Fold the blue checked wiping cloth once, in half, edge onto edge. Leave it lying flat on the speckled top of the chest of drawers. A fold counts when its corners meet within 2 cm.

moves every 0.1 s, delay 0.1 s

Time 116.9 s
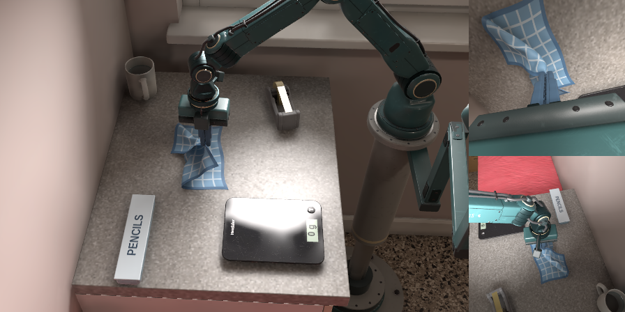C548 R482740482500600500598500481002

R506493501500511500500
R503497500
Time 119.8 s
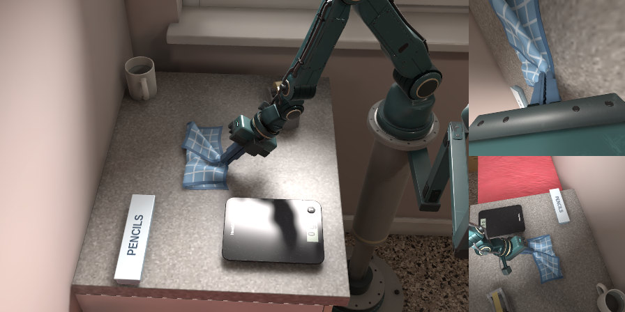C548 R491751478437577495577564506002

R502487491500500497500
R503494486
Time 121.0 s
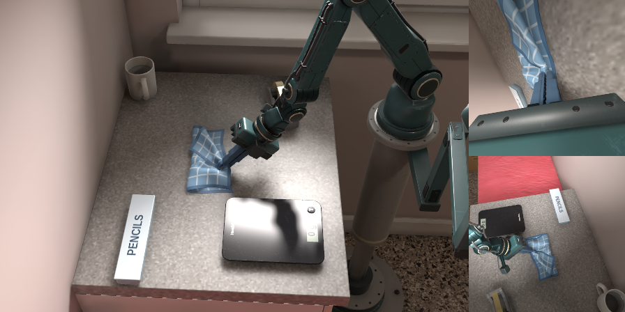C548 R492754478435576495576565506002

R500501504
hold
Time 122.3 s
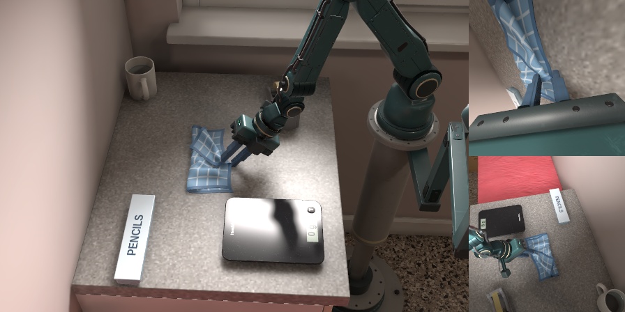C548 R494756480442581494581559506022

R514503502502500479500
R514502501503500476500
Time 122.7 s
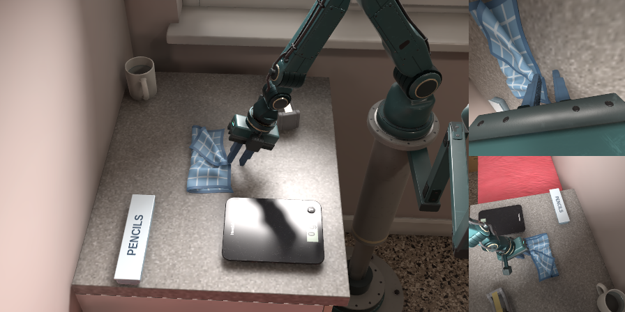C548 R499756480467594496594533508022

R505479501501500487500
R502474501501500489500
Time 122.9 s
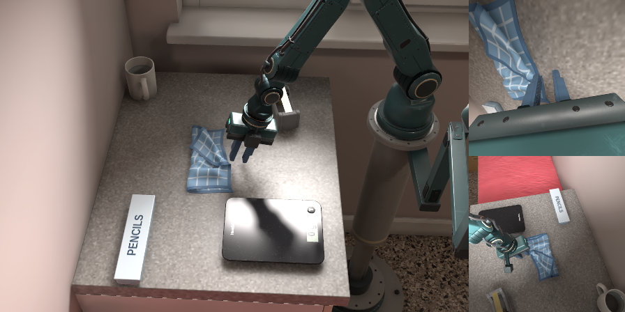C548 R500753481473596497596527508022

R494470504501500489500
R484469509501500489506
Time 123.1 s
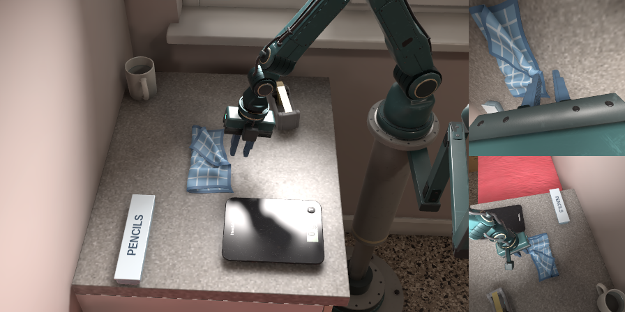C548 R500746481482598498598518508022

R472468514501500489500
R464468518501500490509
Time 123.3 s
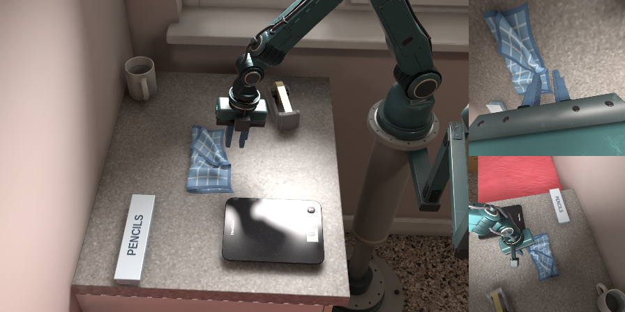C548 R496742483488599498599512508022

R463471518501500491500
R468475516501500492500
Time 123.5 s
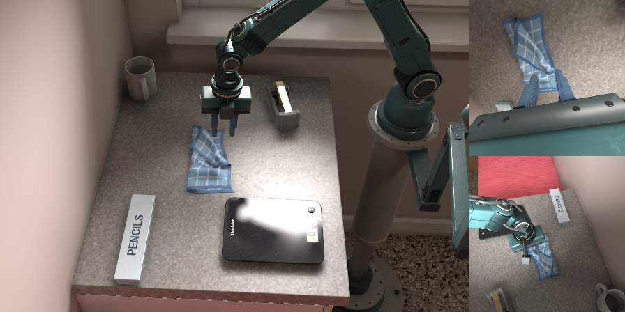C548 R489735486494600499600506508031

R481486510
R492494504
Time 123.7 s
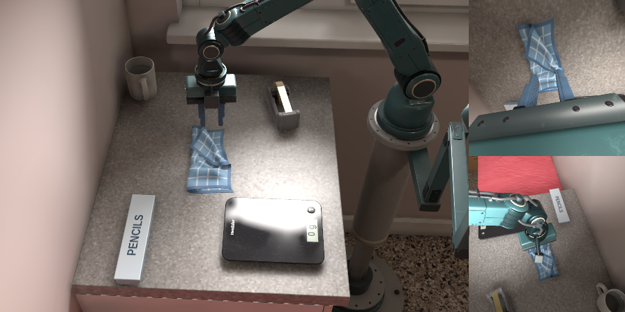C548 R483731489500600500600500508031

hold
hold
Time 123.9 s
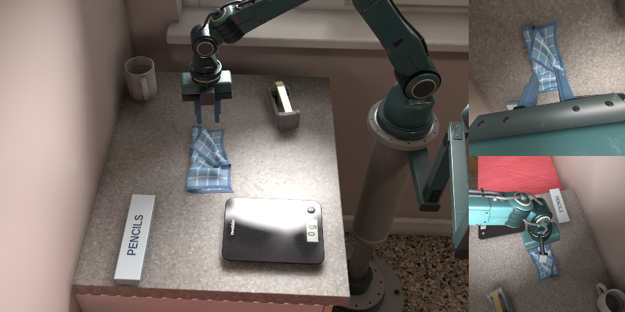C548 R482730490500600500600500508031

hold
R496512499500488500500
R492524498500475500500
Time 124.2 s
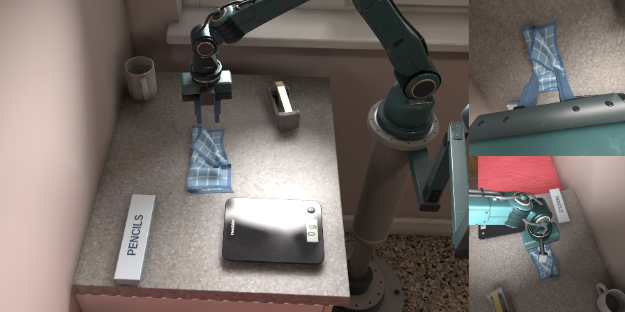C548 R482731489500600500599500512031

R490535497500465500500
R489536497500463500500
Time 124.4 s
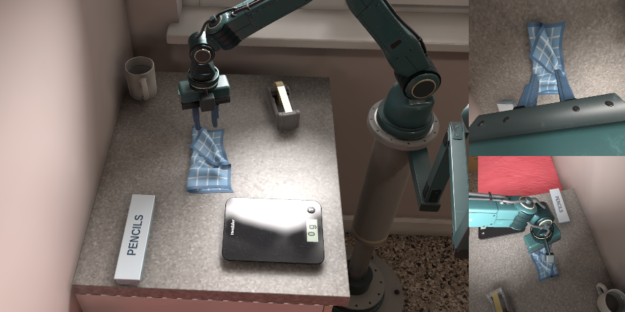C548 R480736489500600500596500529031

R491536498500468500500
R493533498500475500500
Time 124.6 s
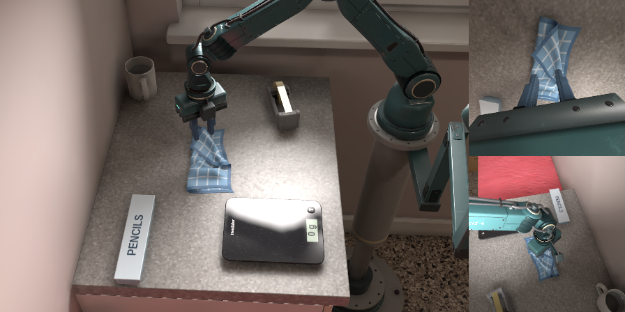C548 R478745488501600500583500556031

R496527499500486501500
R498523499
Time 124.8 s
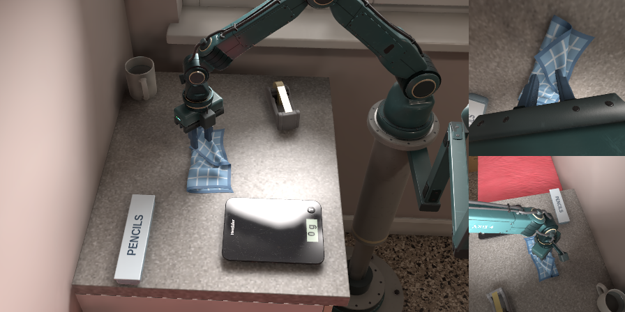C548 R477749488500600500577500564031

R500518500
R500515500
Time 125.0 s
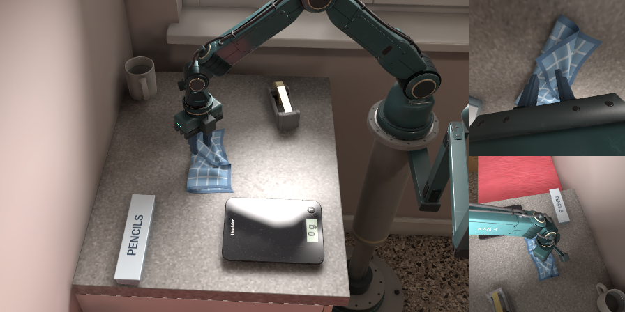C548 R477754488500600500575500566031

R500510500
R500506500500500500492
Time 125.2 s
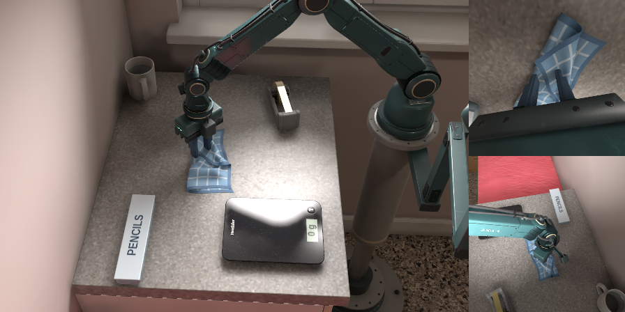C548 R477756488500600500575500566031

hold
hold
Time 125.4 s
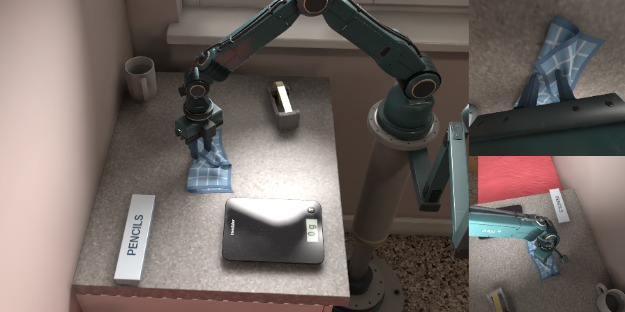C548 R477757488500600500575500566029

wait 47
R501501501500500500490
R501501501500500500490
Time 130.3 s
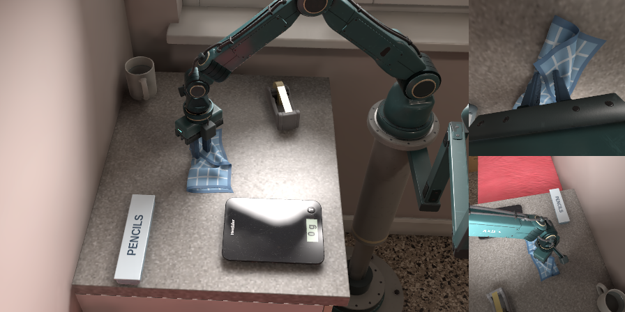C548 R477757488500600500575500566023

R501500501500500500490
R501499501
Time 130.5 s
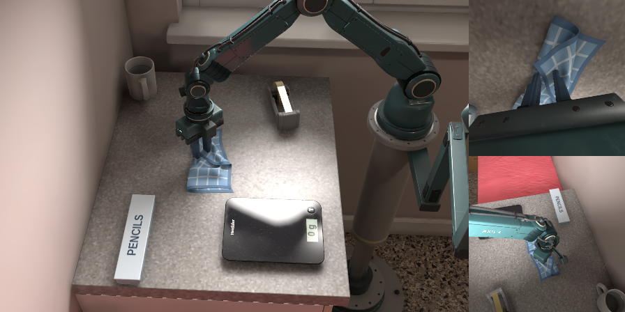C548 R477757488500600500575500566015

R501500501500500500493
R501500501500500500494
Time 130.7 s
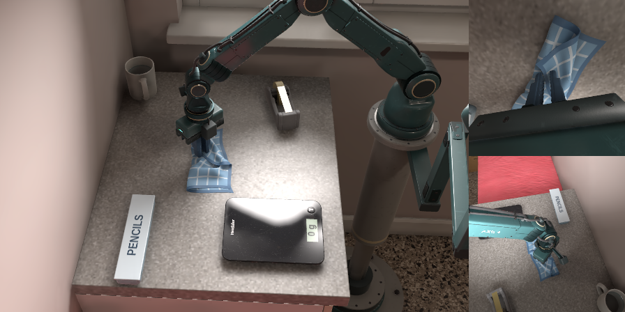C548 R477757489500600500575500566013

R501500501500500500494
hold
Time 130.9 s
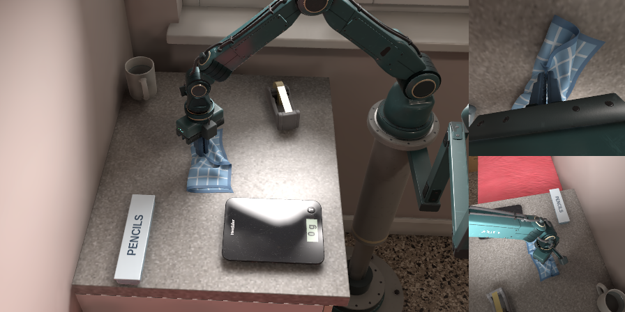C548 R478757489500600500575500566004

R500500500500500500495
hold
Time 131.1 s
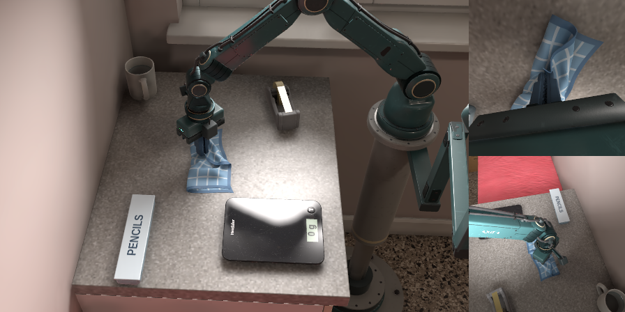C548 R478757489500600500575500566002

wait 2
R501491502500504500500
R503482504500507500500
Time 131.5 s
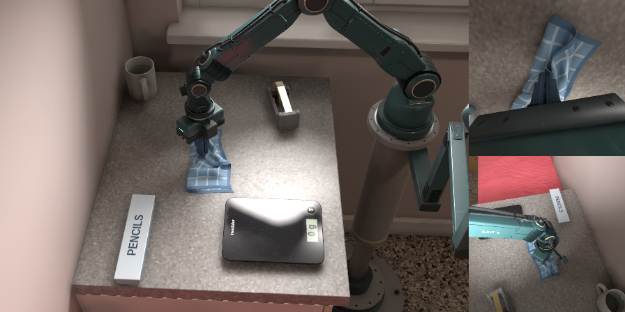C548 R478757489500600500575500566002

R505477507500512500500
R508479510500516499500
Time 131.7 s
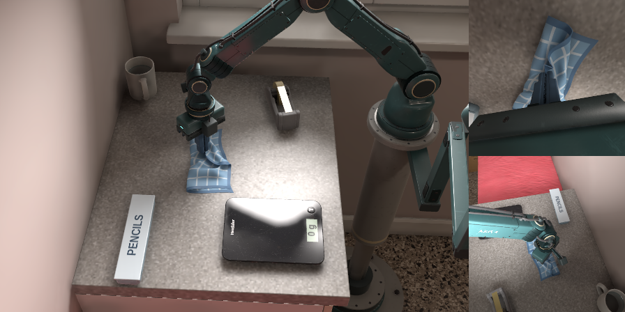C548 R478754489499600500578501562002

R512481515500522499500
R515484519500526500500
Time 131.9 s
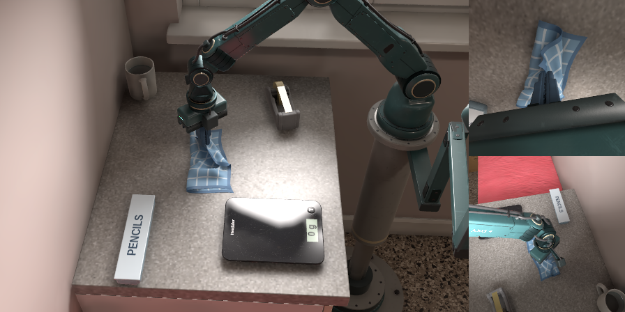C548 R480749492500600500586500551002

R516492519499527503500
R515500516499525507500
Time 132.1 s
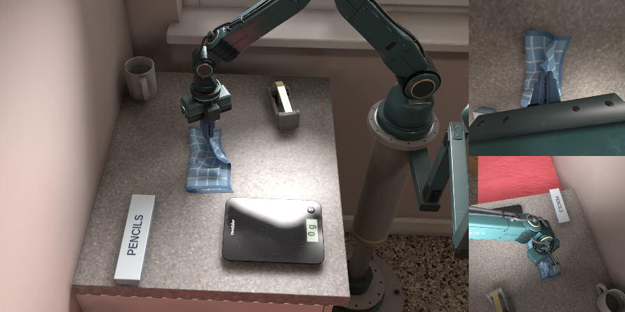C548 R483746496500600500594501535002

R513506512498521511500
R511508510497517513500
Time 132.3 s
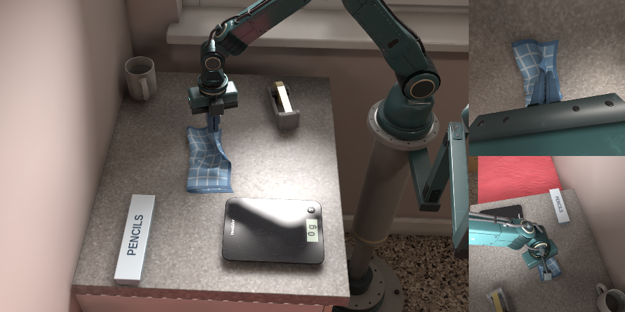C548 R486746498494600499598506519002

R507506507497510510500
R503502503499504505500
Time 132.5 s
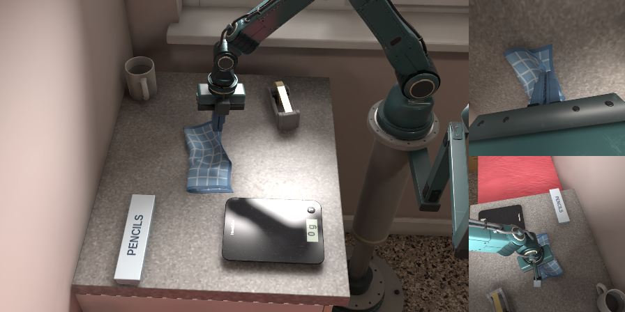C548 R488748500485599498598515509002

hold
hold
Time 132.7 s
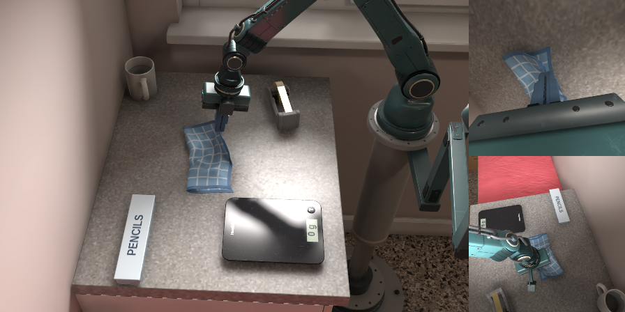C548 R488748501483598498598517507002

hold
hold
hold
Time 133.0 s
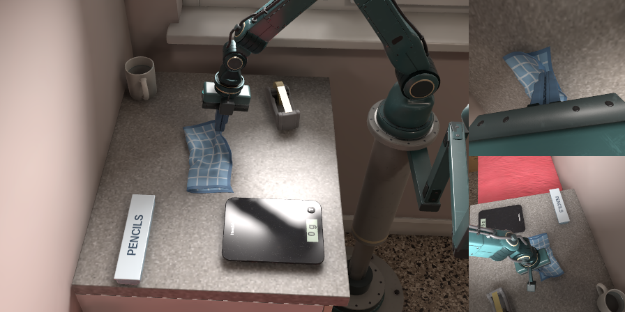C548 R488748501483599498598517507002

R501505499499498508500
R501510498499496516500
R502513497499496520500
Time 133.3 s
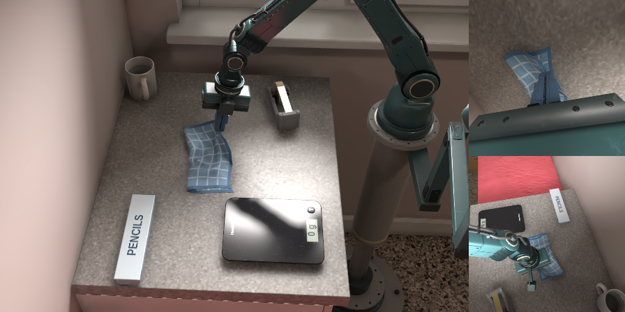C548 R488749501480598498598520508002

R502513498499498517500
R502513499499499514500
